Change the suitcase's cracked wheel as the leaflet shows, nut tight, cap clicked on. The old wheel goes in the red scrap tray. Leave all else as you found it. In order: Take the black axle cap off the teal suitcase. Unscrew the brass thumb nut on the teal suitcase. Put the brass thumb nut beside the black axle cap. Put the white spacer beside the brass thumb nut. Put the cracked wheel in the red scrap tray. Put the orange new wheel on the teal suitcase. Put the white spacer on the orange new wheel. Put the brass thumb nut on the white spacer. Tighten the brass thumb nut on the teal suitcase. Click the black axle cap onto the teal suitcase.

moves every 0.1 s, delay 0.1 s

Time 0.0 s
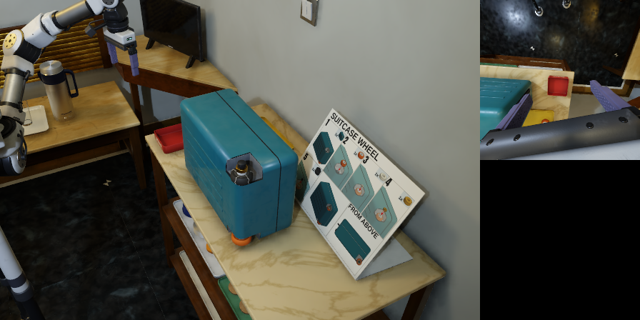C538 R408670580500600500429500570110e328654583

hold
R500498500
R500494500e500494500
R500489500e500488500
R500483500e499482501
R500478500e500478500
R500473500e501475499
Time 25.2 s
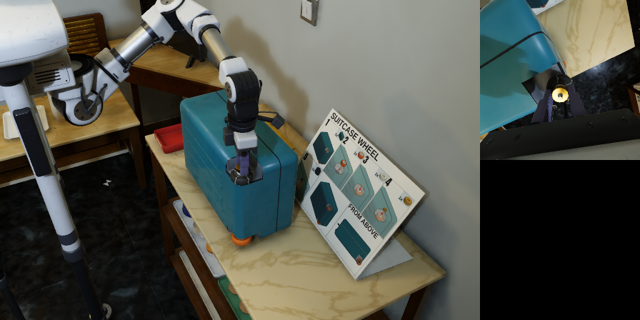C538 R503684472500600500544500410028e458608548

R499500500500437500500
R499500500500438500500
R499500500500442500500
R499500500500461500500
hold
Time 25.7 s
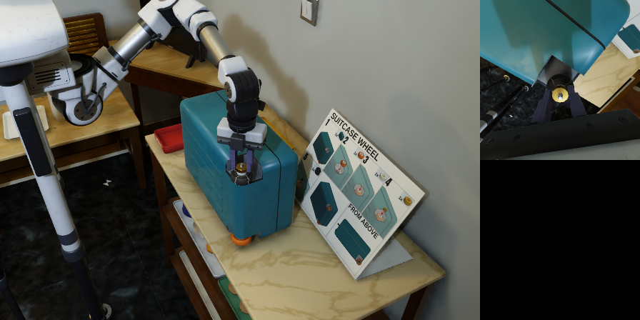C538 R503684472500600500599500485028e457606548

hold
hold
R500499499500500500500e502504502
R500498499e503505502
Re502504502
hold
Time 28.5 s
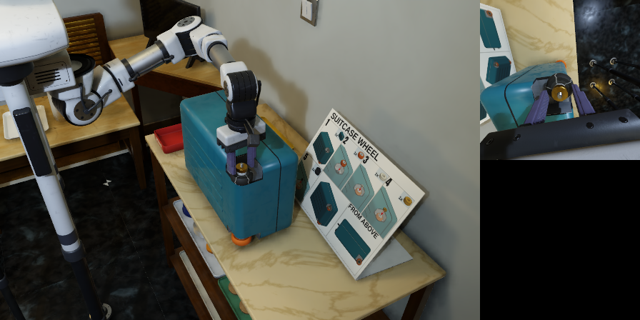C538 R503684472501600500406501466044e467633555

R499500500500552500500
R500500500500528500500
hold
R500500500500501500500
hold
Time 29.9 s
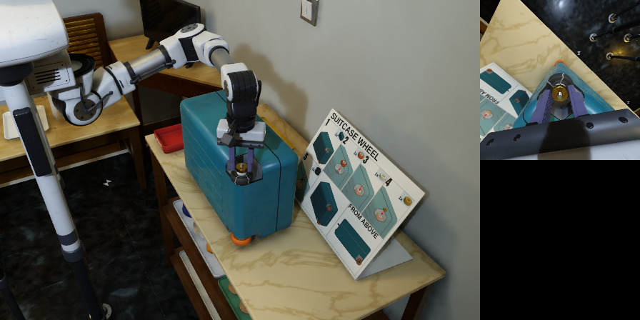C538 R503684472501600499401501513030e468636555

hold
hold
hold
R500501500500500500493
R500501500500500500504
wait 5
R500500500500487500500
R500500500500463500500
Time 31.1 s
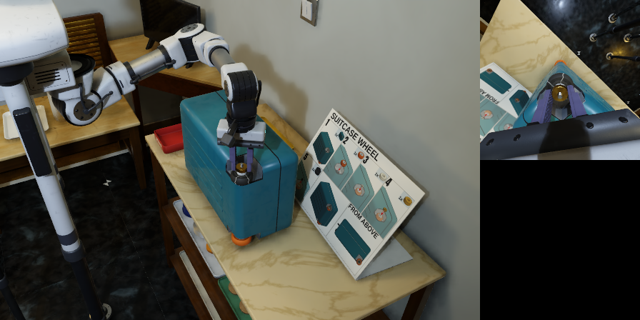C538 R503684472501600499400501508028e468636555

R500500500500444500500
R500500500500437500500
R500500500500437500500
R500500500500436500500
R500500500500436500500
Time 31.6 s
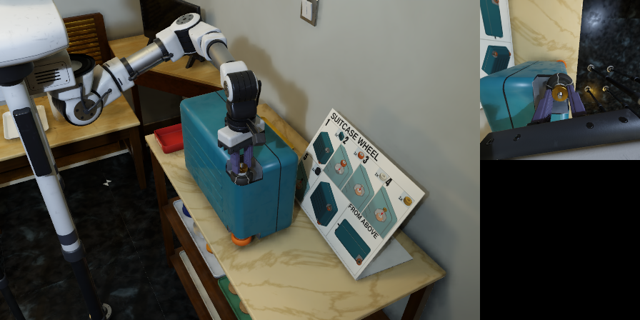C538 R503684472501600500442501419028e465627554

R500500500500436500500
R500500500499436500500
R500500500499436500500
R500500500500436500500
R500500500500436500500
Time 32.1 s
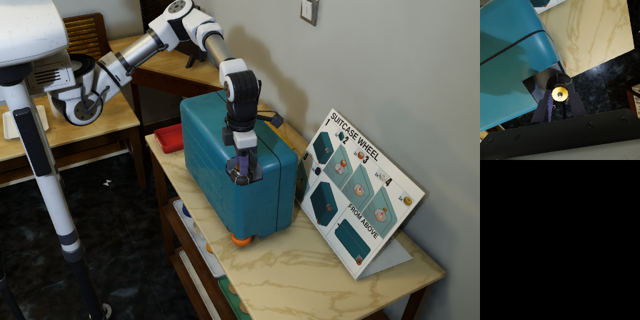C538 R503684472500600500546500411028e461616552

R500500500500436500500
R500500500500441500500
R500500500500461500500
R500500500500483500500
hold
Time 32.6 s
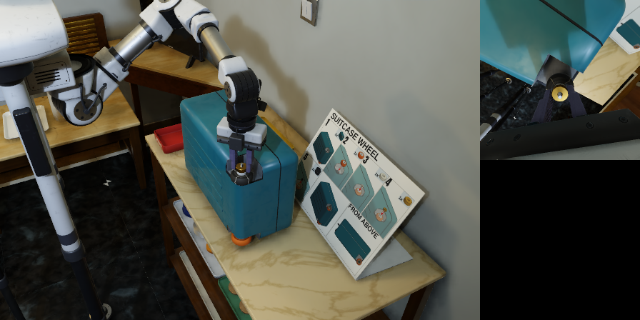C538 R503684472500600501596500470028e458608548

hold
R500499500e502504502
R500498500e503507503
hold
hold
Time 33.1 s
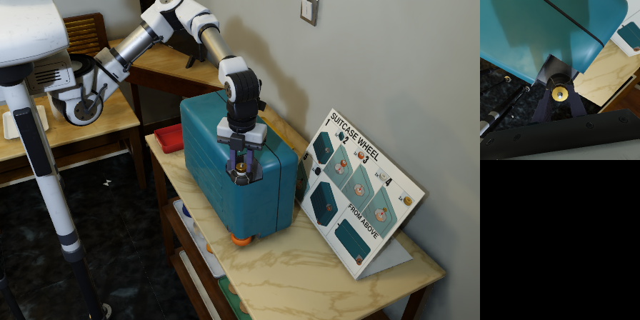C538 R503684472500600501596500471028e458609549

hold
hold
hold
R500499500
hold
hold
R500499500500500500516
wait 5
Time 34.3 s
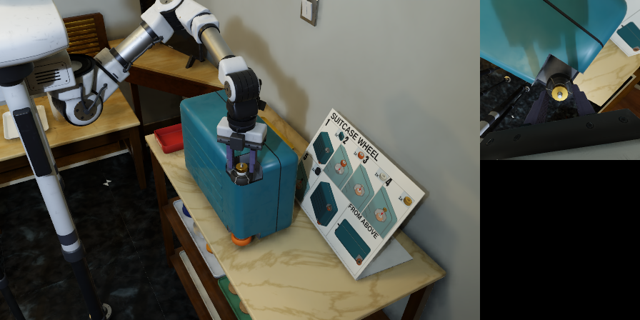C538 R503683472500600500596500471044e458609549

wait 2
R500501500500500500460e502504502
R501502500500500500460e504508503
R501502500500500500460e503507503
hold
R500500500500500500461
R501500500
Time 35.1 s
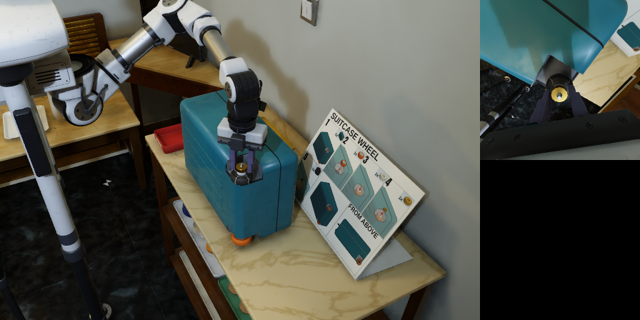C538 R503684472500600500596500471028e460612550

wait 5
R501500500500500500505
hold
R500500500
hold
hold
hold
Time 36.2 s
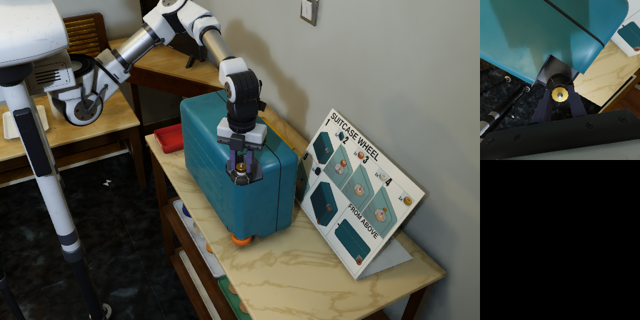C538 R503684472500600500596500471028e459612550

R500500500500500500516
hold
hold
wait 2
R500500500500513500500
R500500500500537500500
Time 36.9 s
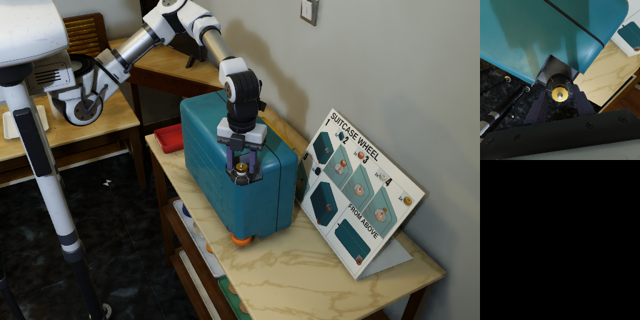C538 R503684472500600500595500470044e460612550

R500500500500557500500
R500500500500564500500
R500500500500565501500
R500500500500565501500
R500500500500565500500
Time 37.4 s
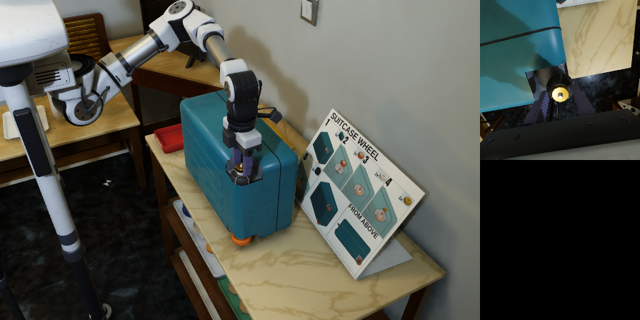C538 R503684472500600501528501404044e464623553

R500501500500565500500
R500500500500565500500
R500500499500565500500
R500500500500565500500
R500500500500566500500
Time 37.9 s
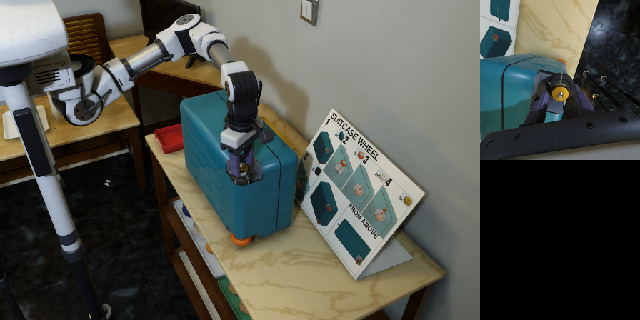C538 R503684472500600501426501433044e467632555

R500500500500566501500
R500500499500565501500
R500501500500551500500
R500501500500528500500
hold
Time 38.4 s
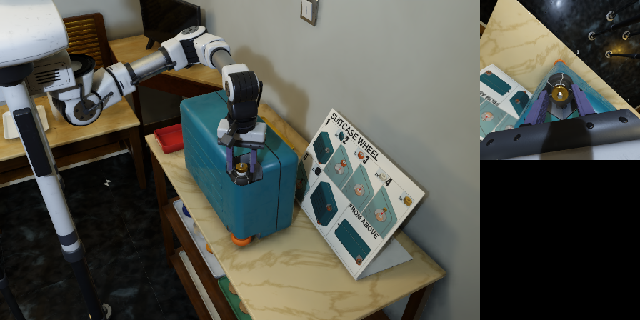C538 R503684472500600500404500529044e469639555

hold
hold
hold
R500500500500500500495
hold
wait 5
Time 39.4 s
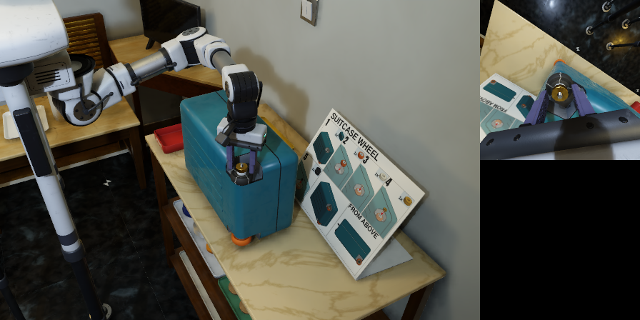C538 R503684472500600500404500530043e469639555

hold
R500500500500500500495
hold
R500500500500500500495
hold
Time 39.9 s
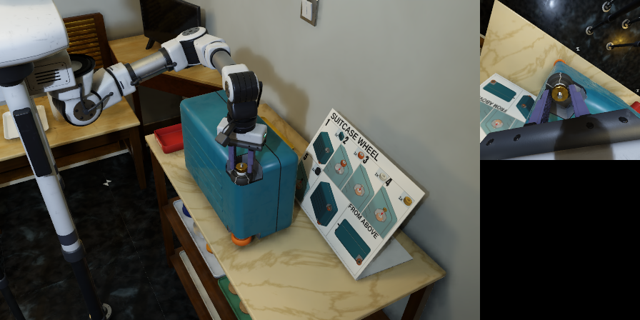C538 R503684472500600500404500530029e469639555

R500500500500500500495
hold
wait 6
R500500500500495500500
R500500500500487500500
R500500500500480500500
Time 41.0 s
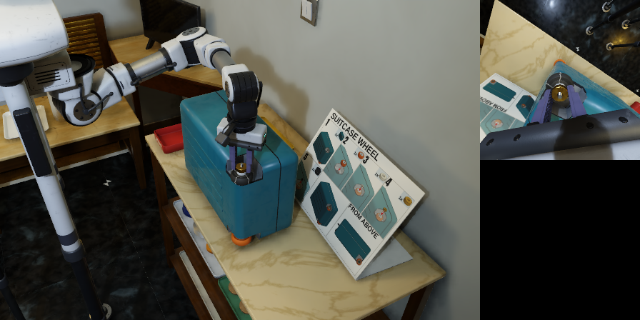C538 R503684472500600500403500522028e469638555

R500500500500478500500
R500500500500478500500
R500500500500478500500
R500500500500477499500
R500500500500477499500
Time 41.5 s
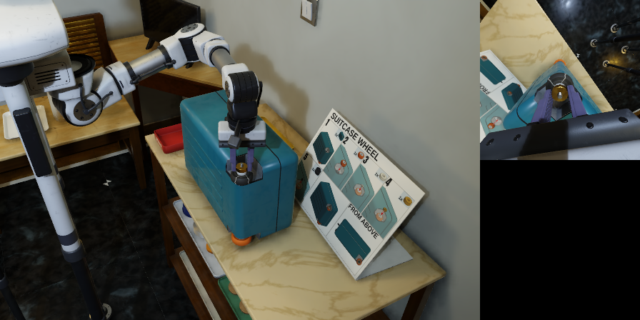C538 R503684472500600500401500488028e468635555

R500500500500478500500
R500500500500478500500
R500500500500478500500
R500500500500478500500
R500500500500478500500
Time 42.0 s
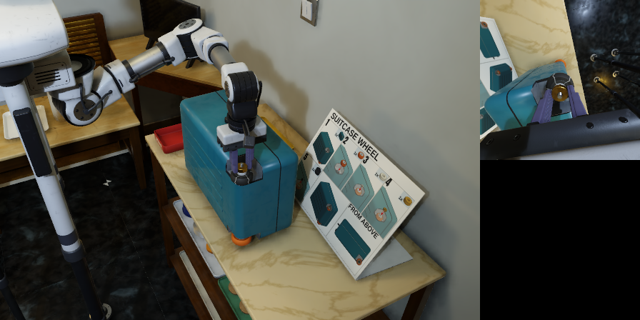C538 R503684472500600500413500451028e467632555

R500500500500479500500
R500500500500486500500
hold
hold
hold
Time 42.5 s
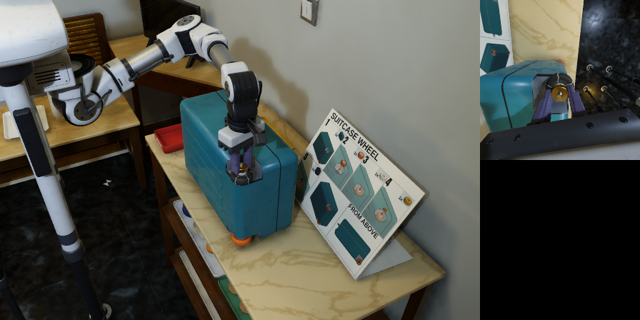C538 R503684472500600500427500432028e466630555

R500500500501487500500
R500500500501464500500
R500500500500446499500
R500500500500439499500
R500500500500437500500
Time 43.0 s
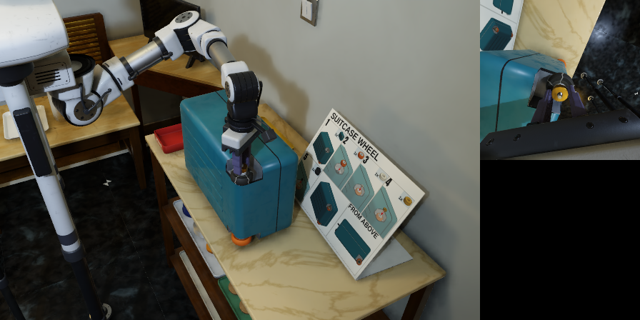C538 R503684472500600500470500405028e464624554

R500500500500437500500
R500500500500437500500
R500500500501437500500
R500500500501437500500
R500500500500438500500
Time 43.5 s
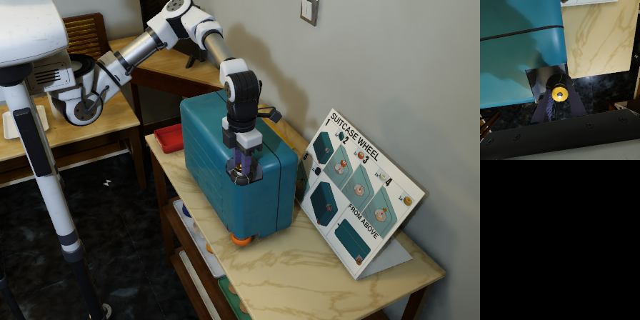C538 R503684472500600500570500429028e460613550

R500500500500442500500
R500500500501461500500
R500500500501483500500
hold
hold
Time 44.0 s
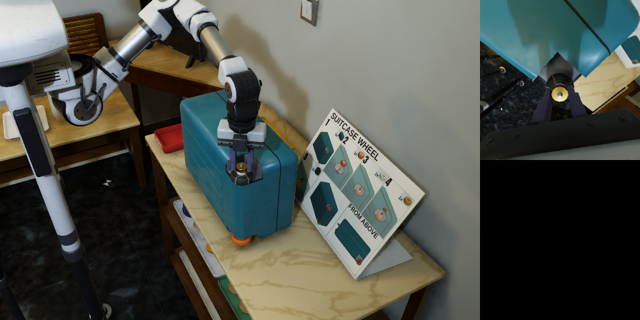C538 R503684472500600500599500488028e457607547

R500499500500500500500
R500498500e502505503
hold
hold
R500500500500500500516
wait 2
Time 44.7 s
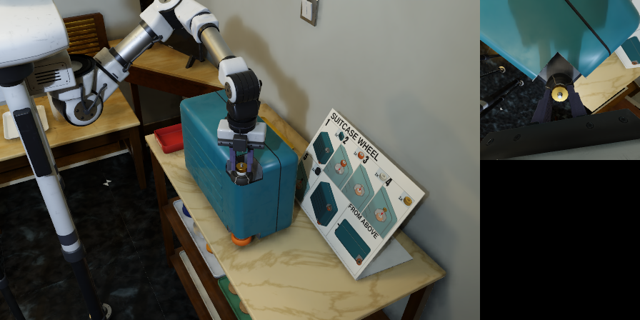C538 R503684472500600500599500488028e458608548

hold
hold
hold
hold
R500500500500511500500
R500500500500535500500
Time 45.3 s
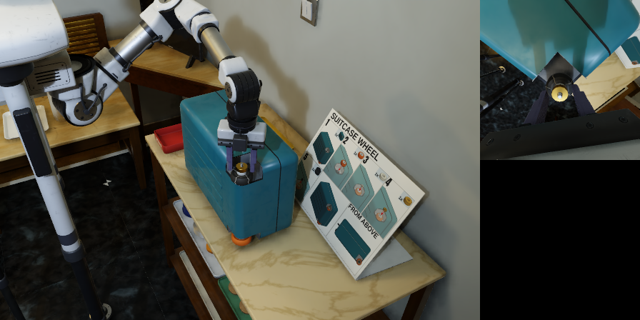C538 R503684472500600500599500484044e458609548

R500500501500555500500
R500500501500564500500
R500500500500565500500
R500500500500565500500
R500500500500565501500
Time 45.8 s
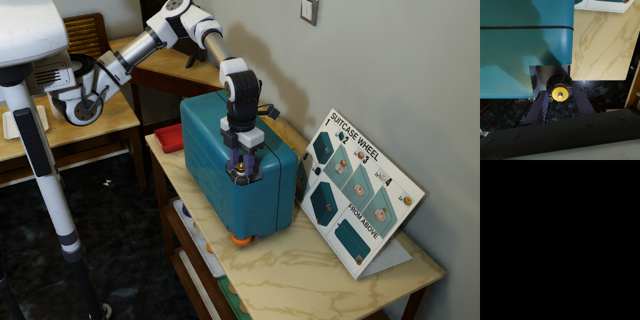C538 R503684472500600500546500411044e463619552

R500501500501565501500
R500500499500565500500
R500500499500565500500
R500500500500565500500
R500500500500565500500
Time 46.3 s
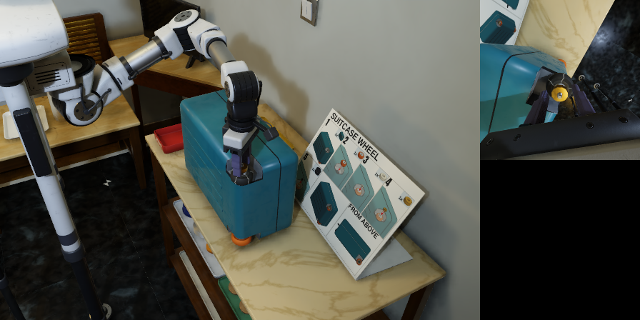C538 R503684472500600501432501427044e466629554

R500500500500565501500
R500500500500565500500
R500501500500554500500
R500500500500531500500
hold
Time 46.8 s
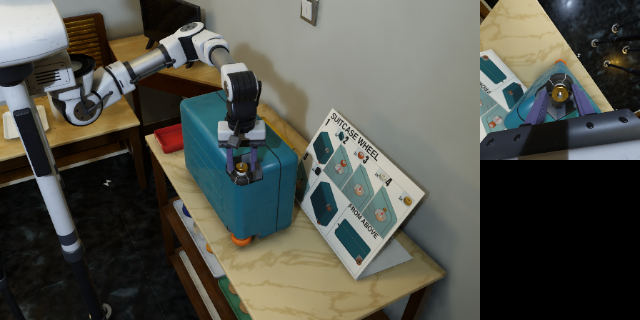C538 R503684472501600500400501509044e468636555

hold
hold
hold
R500500500500500500495
hold
hold
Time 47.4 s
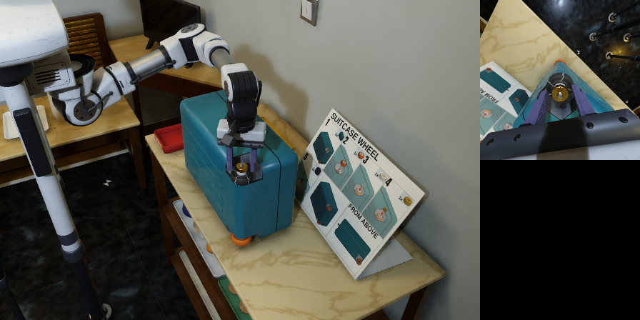C538 R503684472500600500401500512039e468636555

R500500500500500500495
hold
R500500500500500500495
hold
R500500500500500500495
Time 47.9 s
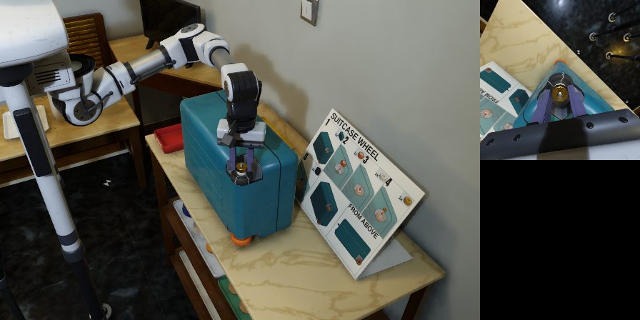C538 R503684472501600501401500512029e468636555

hold
R500500500500500500495
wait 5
R501500500500489500500
R501500500500467500500
R500500500500449500500
R500500500500441500500
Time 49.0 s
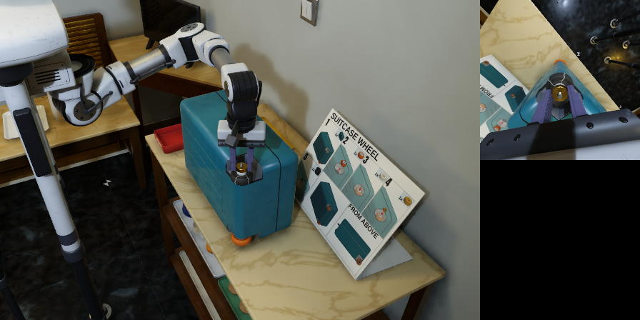C538 R503684472500600501401500485028e467633554

R500500500500439500500
R500500500500439499500
R501500500500439499500
R501500500500439500500
R501500500500439500500
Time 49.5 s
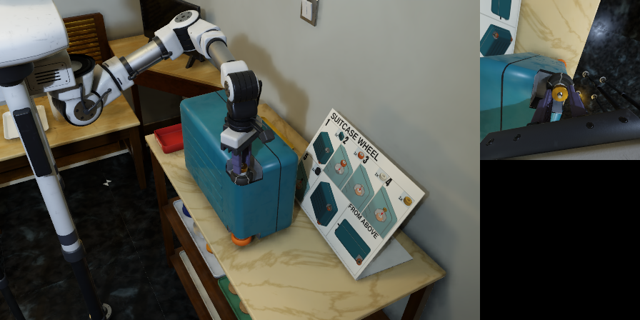C538 R503684472500600501463500407028e464624553

R500500500501439499500
R500500500501439499500
R500500500500439500500
R500500500500439500500
R500500500500439500500
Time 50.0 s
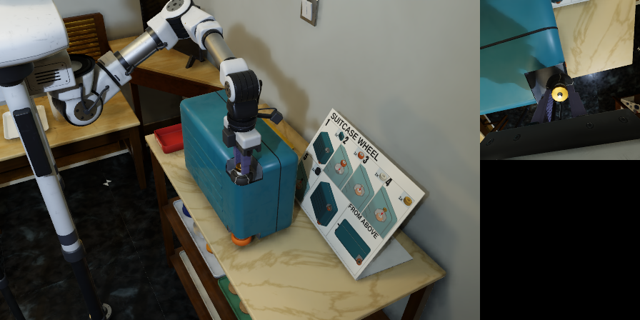C538 R503683472499600500570501429028e460613550

R500500500500440500500
R500500500501450500500
R500500500501472500500
hold
R500500500500499500500
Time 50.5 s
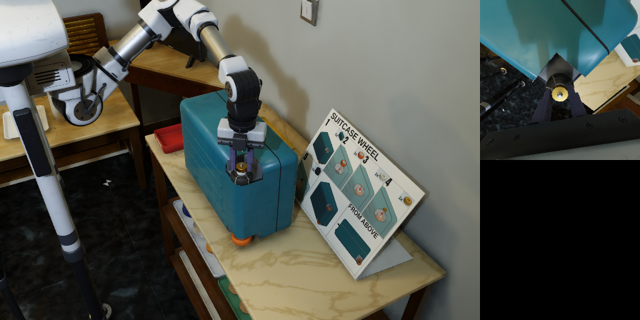C538 R503683472499600500599501488028e457607547

hold
hold
R500499500
Re502505503
hold
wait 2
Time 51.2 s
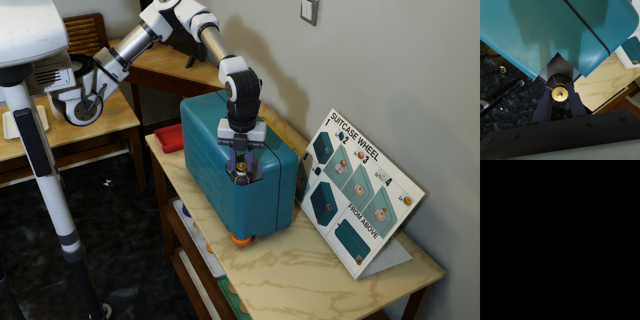C538 R503683472499600500599501488028e458608548

R500498500
Re502504503
R500500500e500500500
hold
hold
hold
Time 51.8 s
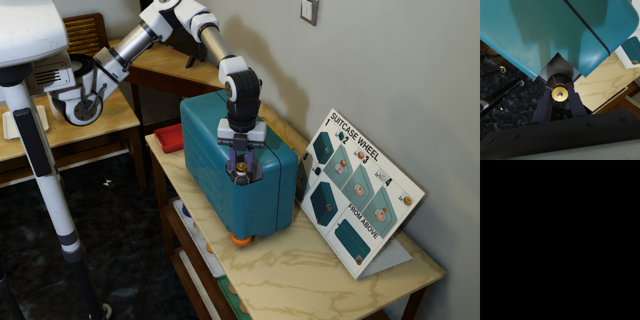C538 R503683472499600500599501488028e458608548

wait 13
R500500500500500500516
hold
hold
hold
hold
hold
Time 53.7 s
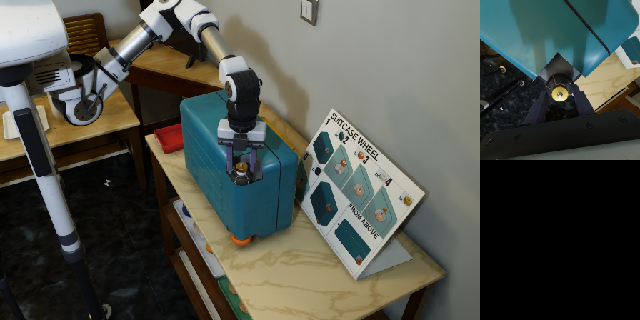C538 R503683472499600500599501488044e458608548

hold
R500500500500506500500
R500500500500527500500
R500500500500550500500
R500500500500562500500
R500500501500565501500
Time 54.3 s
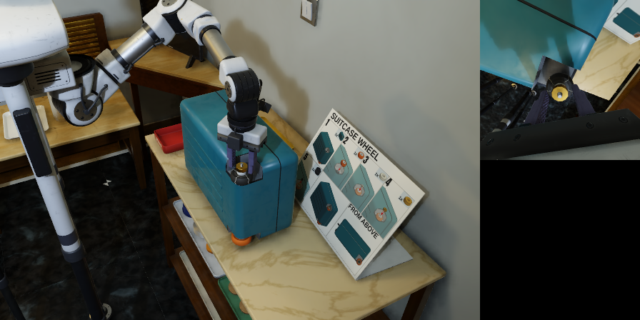C538 R503683472500600501578501437044e460614551

R500500500500565501500
R500501500500565500500
R500501500500565500500
R500500500500565500500
R500500500500565500500
